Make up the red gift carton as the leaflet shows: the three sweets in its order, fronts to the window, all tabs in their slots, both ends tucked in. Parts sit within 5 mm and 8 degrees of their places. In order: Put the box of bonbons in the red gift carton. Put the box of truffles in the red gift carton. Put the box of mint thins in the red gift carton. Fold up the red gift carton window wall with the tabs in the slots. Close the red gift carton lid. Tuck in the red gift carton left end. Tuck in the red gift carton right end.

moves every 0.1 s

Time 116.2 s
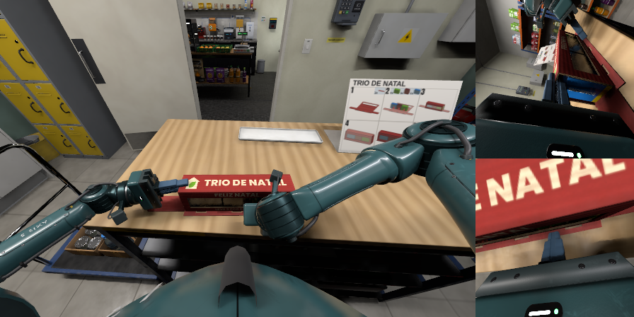C541 R518610311501587550600498500000e588544306 L468587322598500521500600499002e378581243 E500541

L500502500502500501500
L500503500503500501500
L500505500503500500500
L500505500503500500500
L500505501
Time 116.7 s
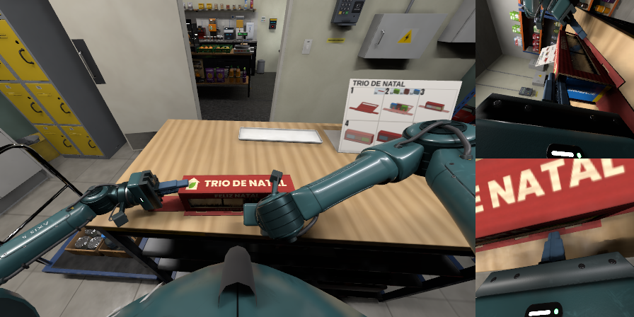C541 R518610312501587550600498500000e588544306 L468588322598499521501600503002e379582243 E500541

L500504502500500501500
L500503501
L500502501499500501500
L500501501498500501500
hold
L500501501
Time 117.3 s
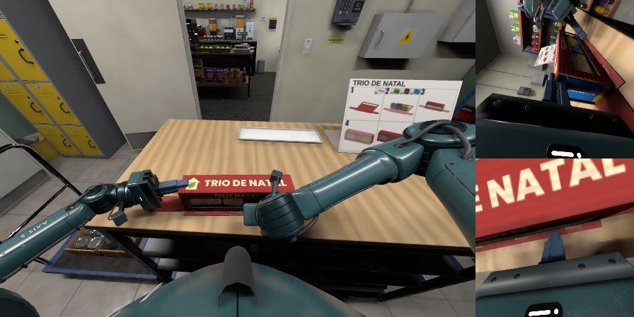C541 R518610311501587550600498500000e588544306 L468587322598500521500600501002e378581243 E500541

hold
hold
L500501501500500500515
L500501501500500500506
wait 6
L500500500500500500504
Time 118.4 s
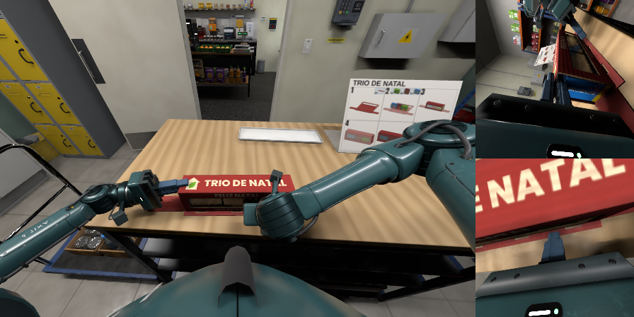C541 R518610311501587550600498500000e588544306 L468588322598500521500600501006e378581243 E500541

L500499500
hold
hold
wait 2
L499500499
L497500499
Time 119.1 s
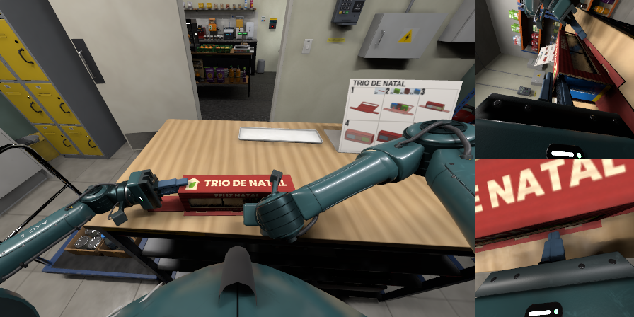C541 R518610311501587550600498500000e588544306 L468587321598500521500600501010e378581243 E500541

L494500498
L491500498
L489500498
L489500498
L489500498
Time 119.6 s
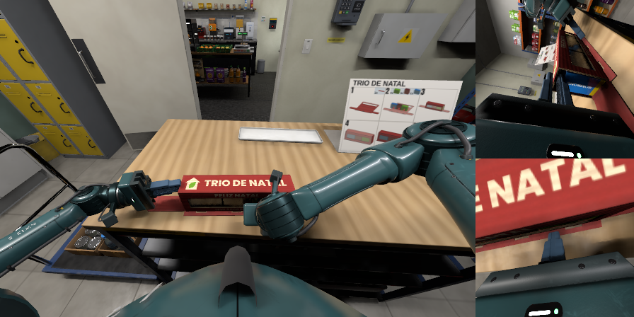C541 R518610311501587550600498500000e588544306 L463587320598500521500600501010e377579241 E500541

L490501498
L492500499
L495500499
L498500499
hold
hold
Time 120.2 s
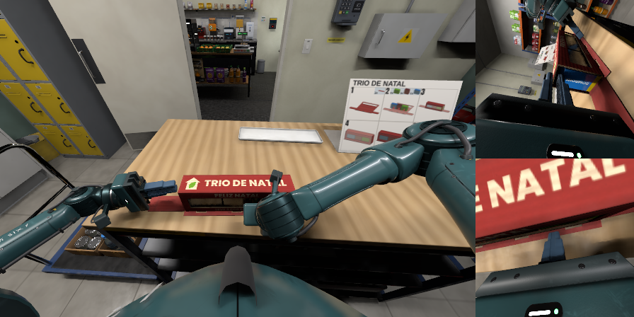C541 R518610311501587550600498500000e588544306 L460587320598500521500600501010e376577239 E500541

hold
R500499498 L500500500500501501540
R500498497 L499499500501502502540
R499496494499500500500 L497499500503504504540
R500493492497500500500 L495499499505506506540
R501487493494500500500 L493499499507509509540
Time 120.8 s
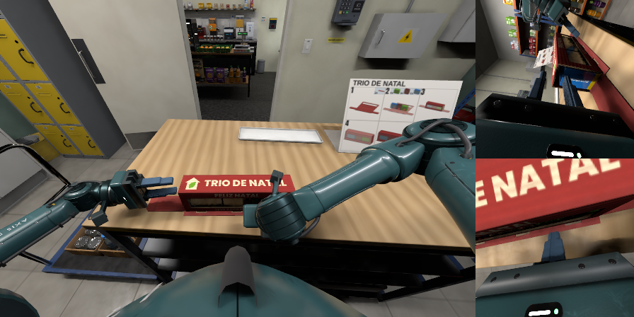C541 R518609309501587549600498501000e588543306 L459587320599503517496600504034e375576241 E500541

R502481495491500500500 L493499499508510511538
R503473496487500499500 L493499499509511511500
R505467496484500499500 L493499498509511511500
R505465497483500500500 L492500498509511511500
R505466500483500500500 L492501499509511512500
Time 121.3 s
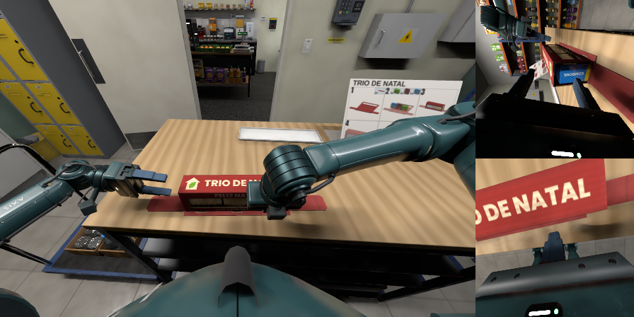C541 R520594307502596526600498501000e594534303 L455587319597523498478595524076e374572248 E500541

R506469509484500500500 L493501499509511512500
R506473518485500500500 L492501500508511511500
R506485521488500500500 L492501499508512511500
R504497520492500500500 L492501499509512511500
R503506514495500500500 L493502500509511511500
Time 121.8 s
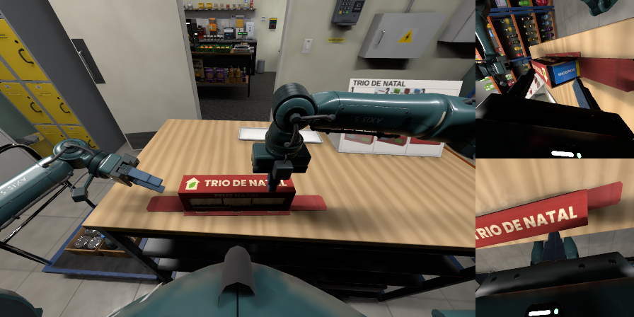C541 R522583315501600503600499502000e597532301 L451588318588544484466583544076e376571256 E500541

R501510509 L493502500509511511500
R500510505 L493502500509511511500
R500508502500500500500 L492502500509511512500
R500506500 L492503500509511512500
R500504500 L493503500509511511500
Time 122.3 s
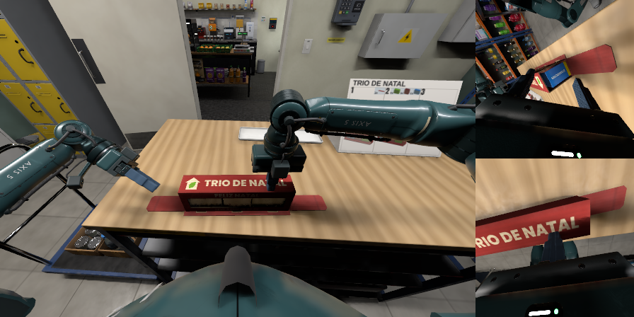C541 R523587317501600500600499502000e597534301 L446589318573565477461566564076e377569262 E500541

R500504500 L493504501509511511500
L493504501509511511500
L493504501508511511500
L493505502508511511500
L493505502509511511500
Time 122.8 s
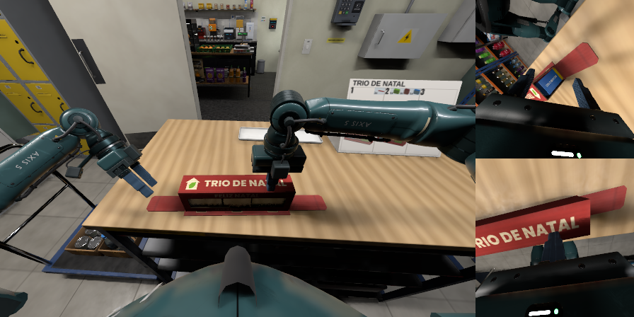C541 R523587317501600501600499502000e597534302 L442592318553581476465547581076e379567268 E500541

L493505502509511512500
L493505502509511512500
L493506503509511511500e500492505
L493506503509511511500e498489504
L493506503509511511500
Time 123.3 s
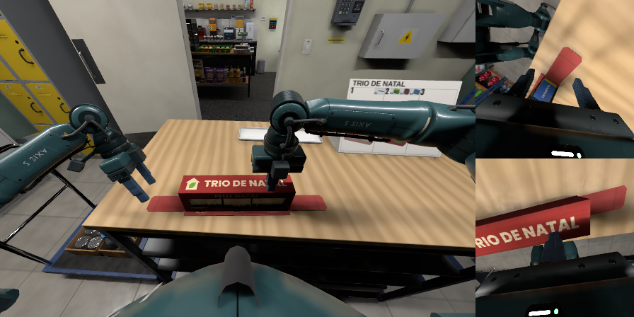C541 R523587317501600501600499502000e597534302 L438595319530594482475526593076e380564271 E500541

L494507503508511511500
L495509503508511511500
L495513503509511511500
L495517503509511511500
L496517502508509510500
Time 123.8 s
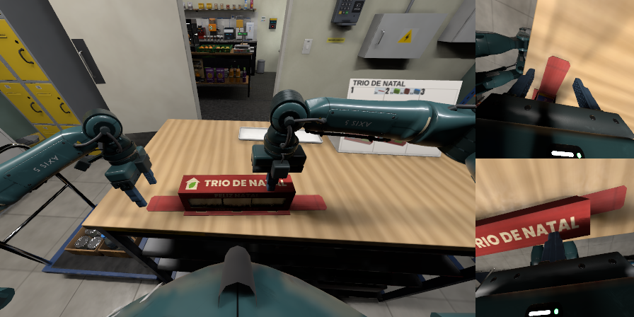C541 R523587317501600501600499502000e597534302 L435600321508600494491507599076e380564272 E500541

L498515502506507508500
L499510501504505505500
L499506501502503503500
L499503501
hold
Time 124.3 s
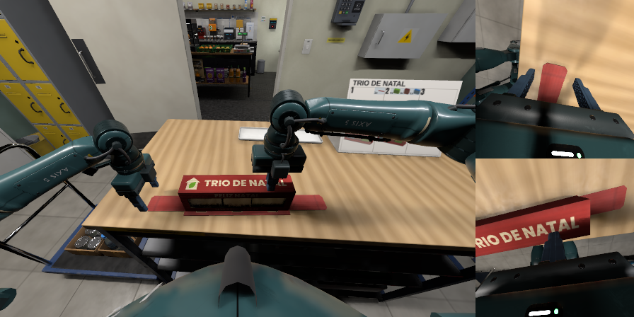C541 R523587317501600501600499502000e597534302 L434605322498600500499500600076e380565272 E500541

hold
hold
L500502500500500500492
L499505500
L499508500
L499510501
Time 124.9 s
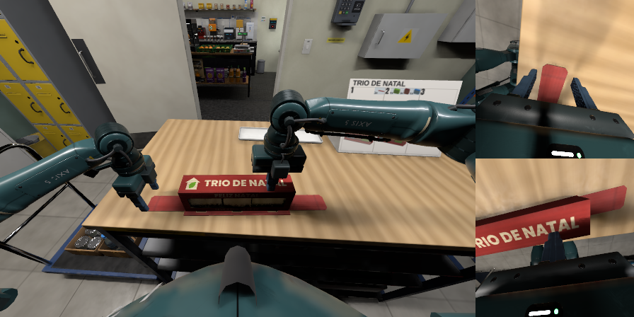C541 R523587317501600501600499502000e597534302 L434607321499600500499500600068e380565271 E500541

L499511501
L499511500
L500509500
L500507501
L500506501
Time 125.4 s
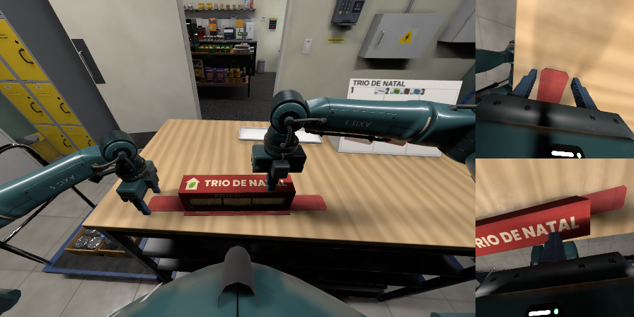C541 R523587317501600501600499502000e597534302 L434612321498600500499500600068e380567270 E500541

L500505500
L500504500
L500503500
hold
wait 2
L500502500500500500493
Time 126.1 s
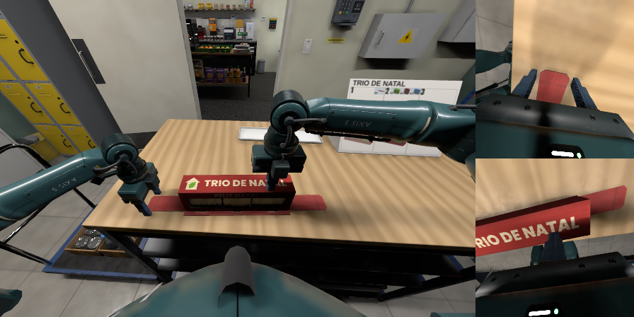C541 R523587317501600501600499502000e597534302 L434614321499600500499500600068e380567270 E500541

hold
L500502500500500500493
L500502501500500500493
hold
L500502501500500500493
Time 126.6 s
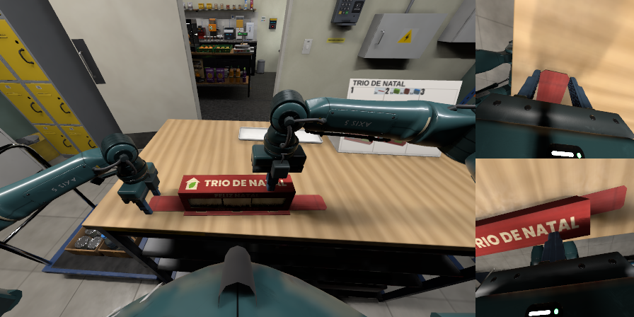C541 R523587318501600501600499502000e597534302 L434614321499600500499500600055e380567270 E500541

hold
L500502501500500500493
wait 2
L500500501500500501500
L500499501
L500496501500500502500
L500492501500500504500
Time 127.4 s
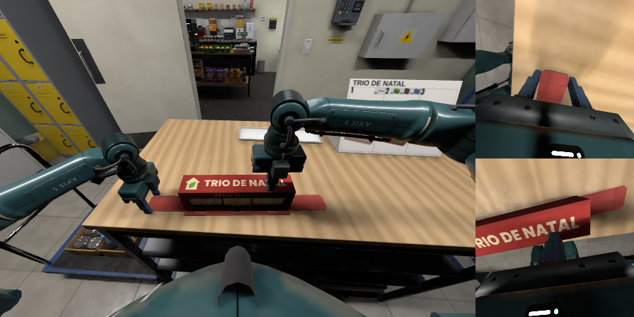C541 R523587317501600501600499502000e597534302 L434613321497600500499500600055e381567270 E500541

L501490501500500506500e504495509
L501488501500500506500
L502487501500500506500e505492513
L503487501500500507500
L504488501500500507500e507491514
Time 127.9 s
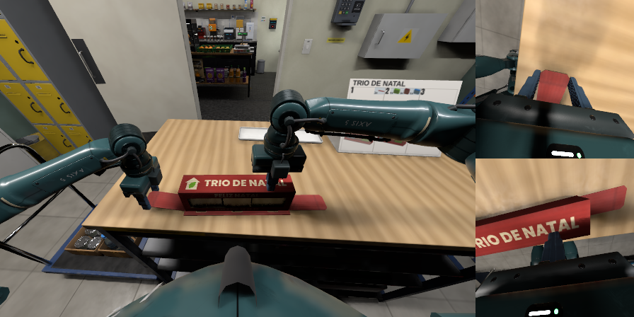C541 R523587317501600501600499502000e597534302 L435606321485599500499500600055e383564277 E500541

L505488501500500506500
L506488500500500506500e508491514
L506489500500500507500
L507489500500500507500e509488515
L508490500500500506500e508483515
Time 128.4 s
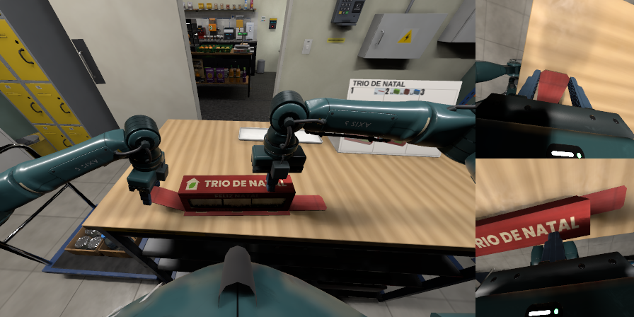C541 R523587317501600501600499502000e597534301 L437601321472596500499500600055e388560284 E500541

L509490500500500506500e509480516
L510491501500500506500e510479516
L510491501500500506500e511477515
L510492501500500506500e512477514
L509493501500500505500e511480512
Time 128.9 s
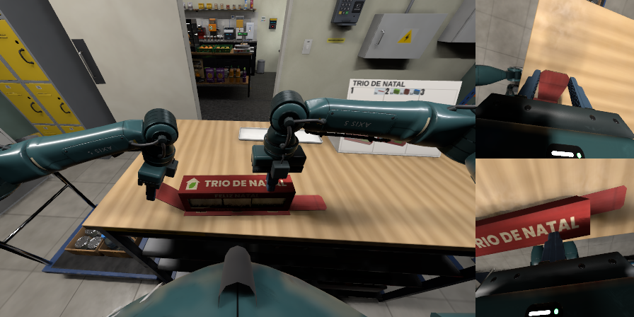C541 R523587318501600501600499502000e597534302 L441595322460592500499500600055e394548293 E500541

L507495501500500503500
L505497501500500502500e507491506
Re500498500 L504499501
L502500501500500501500
hold
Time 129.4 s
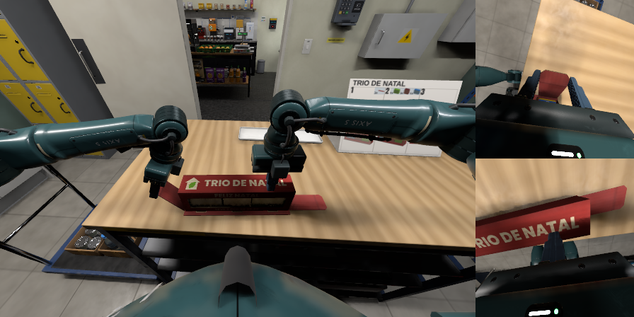C541 R523587318501600501600499502000e597534302 L444593322456590500499500600055e397543296 E500541

hold
hold
L501501501500500499515
hold
hold
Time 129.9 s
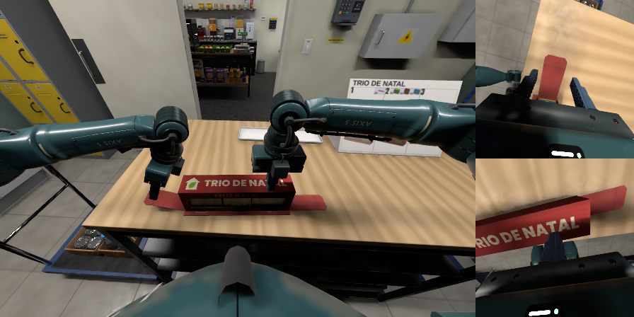C541 R523587317501600501600499502000e597534301 L444593322456590500499500600069e397543296 E500541

hold
hold
hold
L497500500500500499460e496496497
L494499500500500497460
L489499500500500493460e483494486
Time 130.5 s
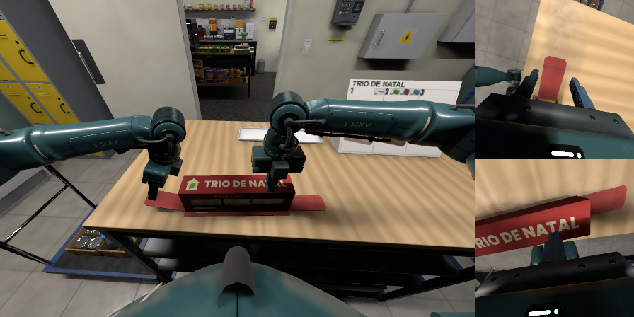C541 R523588317501600501600499502000e597534301 L442594322458591500499500600058e395543294 E500541

L484499501500500490460
R500505500 L479499501500500487460
L477500500500500484460
L479501500500500483500
L483502501500500483500
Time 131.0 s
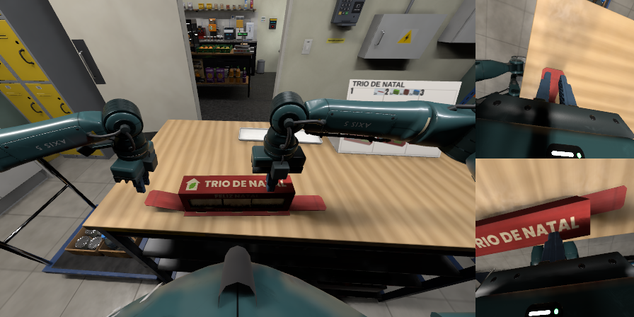C541 R523588318501600501600499502000e597534302 L433593322479598500499500600017e381542279 E500541

L487504501500500483500
L489506500500500482500
L490509500500500482500
R500506500 L491511500500500483500
L493512500500500483500
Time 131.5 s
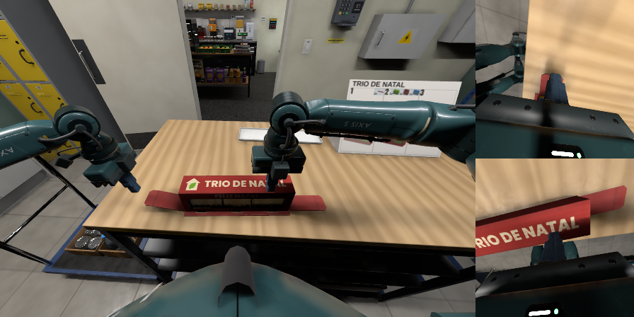C541 R523588318501600501600499502000e597534302 L427597321514599500499500600000e372545263 E500541

L494512501500500482500
L496512501500500483500
L499513501500500483500
L502513500500500482500
L504513500500500482500
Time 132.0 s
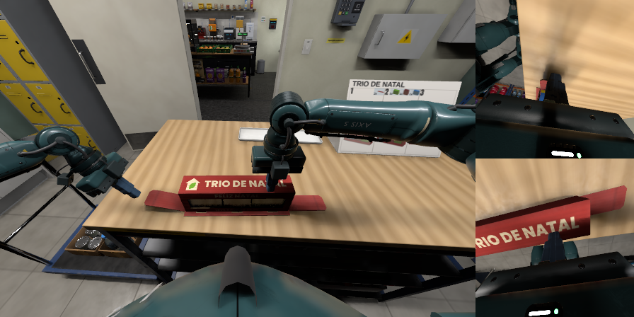C541 R523588318501600501600499502000e597534302 L426603321545589500499500600000e369546254 E500541

L504514500500500483500
L504514501500500483500
L505512501500500483500
L507509501500500483500
L512504501500500485500
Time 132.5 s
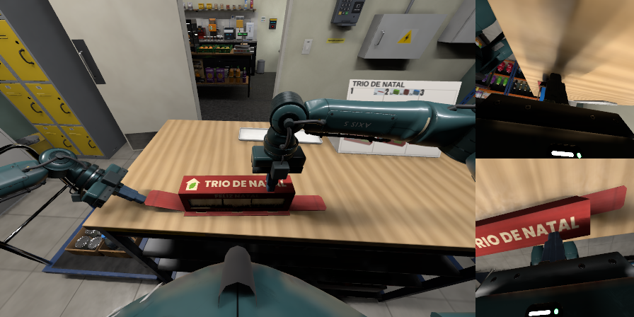C541 R523588318501600501600499502000e597534302 L429609321570571500499500600000e369549252 E500541

L516499501500499487500
L515489501501500490500
L511480500500500492500
L510475500500500492500
L511475500500500490500
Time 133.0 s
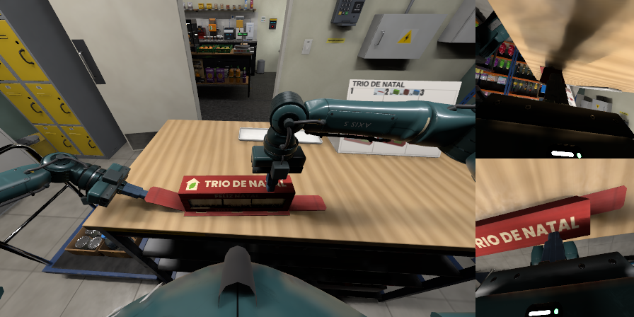C541 R523588318501600501600499502000e597534302 L436602321582557501499500600000e369550252 E500541

L513477501500500488500
L515480501500500489500
L517482501500500490500
L518483500500500490500
L519484500500500490500
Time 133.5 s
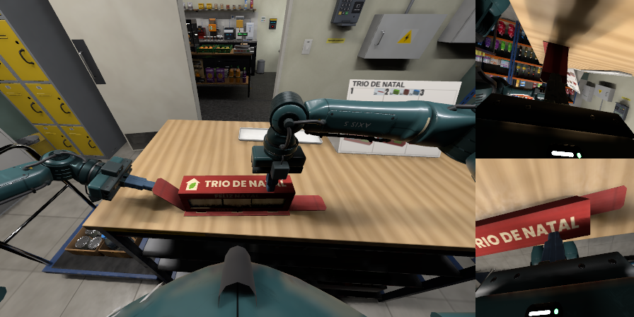C541 R523588318501600501600499502000e597534302 L443592322591542501499499600000e369551252 E500541

L520485501500500491500
L522486501500500491500
L522489501500500491500e502502508
L521492501500500492500
L518494501500500494500
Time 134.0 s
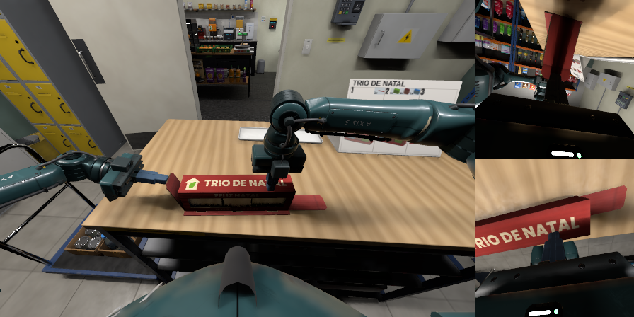C541 R523587318501600501600499502000e597533302 L456583322597525501499499600000e370551255 E500541

L515497500500500495500
L511499500500500496500
L507500501
L504500501500500499500
L502500501
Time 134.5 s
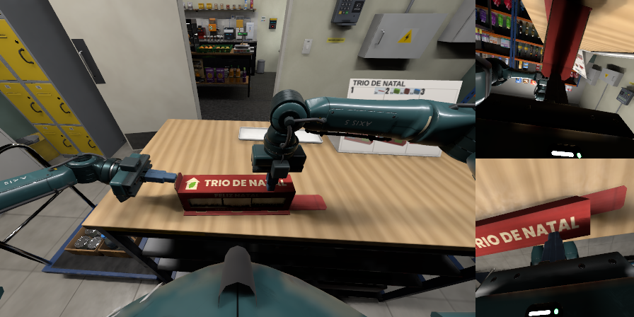C541 R523587318501600501600499502000e597534302 L461582322598519501499499600000e371553257 E500541

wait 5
L500501501
hold
hold
hold
L501500501
L503500501
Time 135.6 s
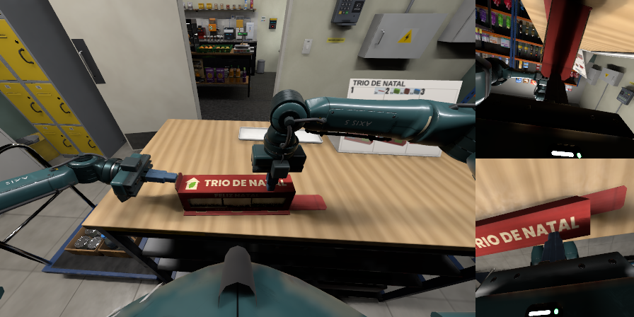C541 R523587318501600501600499502000e597534302 L461582322598519501499499600000e371553257 E500541

L505499501
L507498501
L508499501
L509499501
L510499501
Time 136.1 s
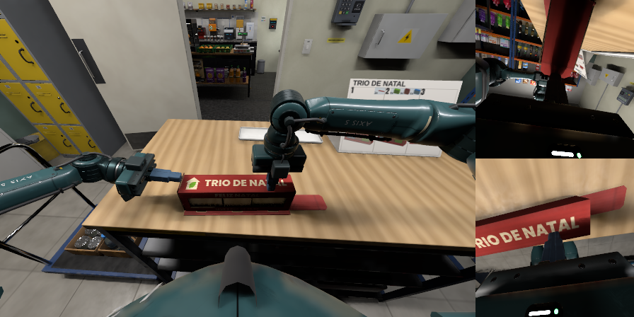C541 R523587318502600501600498502000e597534302 L464582322598519502499499600000e372554259 E500541

L511499500
L512500499
hold
L510503498
L509505498
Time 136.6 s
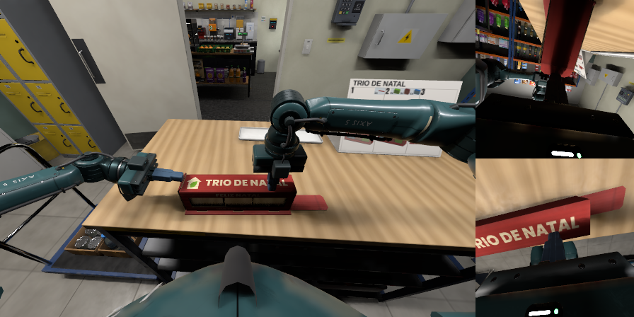C541 R523587318502600501600498501000e597533301 L465582323598520502498499600000e372554259 E500541

L506506498
L504507498499501499500
L501507498
L498507499
L495507499
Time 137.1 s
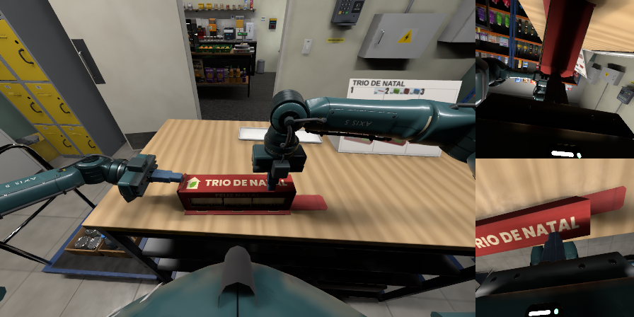C541 R523587318502600501600498501000e597533302 L464583322598518502498499600000e372555259 E500541

L494507499
L493506499
L494504500
L495504501
L495505501
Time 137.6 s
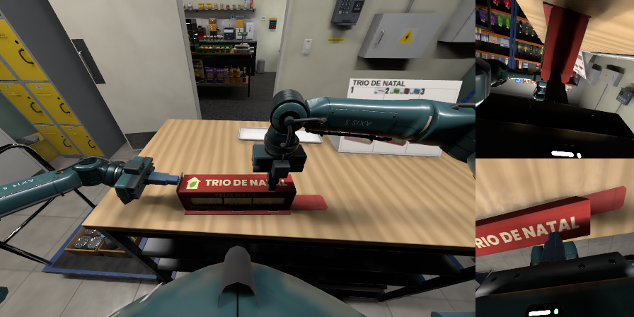C541 R523587318502600501600498501000e597533301 L462585322598519501499500600000e371555258 E500541

L496505500
L498506500
L499506501
L498507501
L496503501500500501500
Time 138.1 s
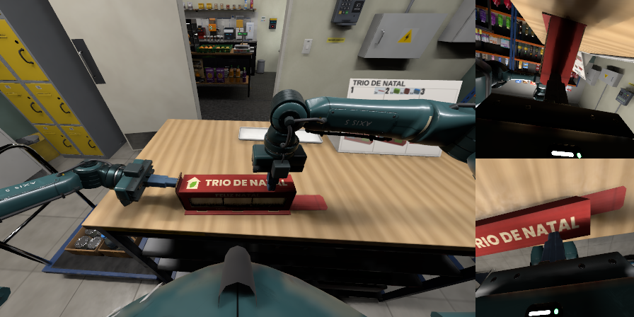C541 R523587318502600501600498501000e597533301 L460588322598519501499500600000e372555258 E500541

L493499501500500502500
L490497501500500503500
L489496501500500503500
L489495500500500504500
L490493500500500505500
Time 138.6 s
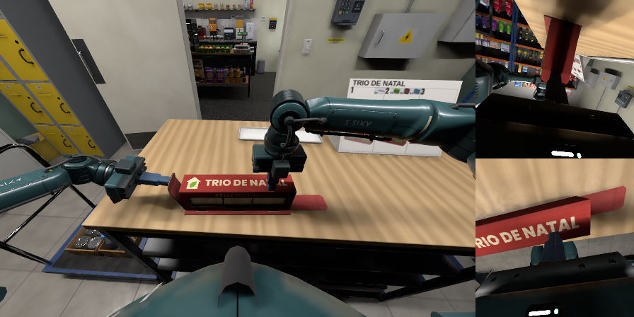C541 R523587318502600501600498501000e597533301 L455586322597525502499499600000e370553256 E500541

L491495500500500506500
L491498501500500507500
L492501501499500507500
L494502501499500505500
L497502500500500503500
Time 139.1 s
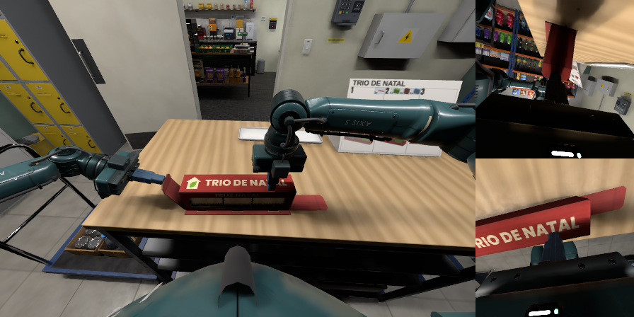C541 R523587318502600501600498501000e597533301 L452585322594535501499500600000e369550254 E500541

hold
hold
hold
L499501501500501501500
L499501501500500504500
L499500501500500508500
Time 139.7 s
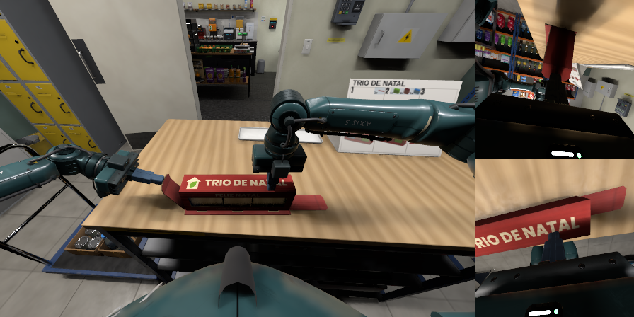C541 R523587318502600501600498501000e597533301 L451585322592538501499499600000e369550254 E500541

L499500501500500511500
L500501501500500513500
L500501500500500513500
L500501500500500513500
L499501500499500513500
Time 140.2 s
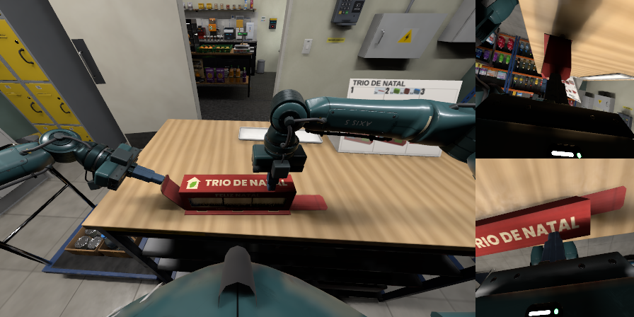C541 R523587318502600501600498501000e597533301 L451585322582558501499499600000e369547255 E500541

L499501501499500513500
L500502501500500513500
L502503500500500512500e502494508
L503504500500500510500
L504504500
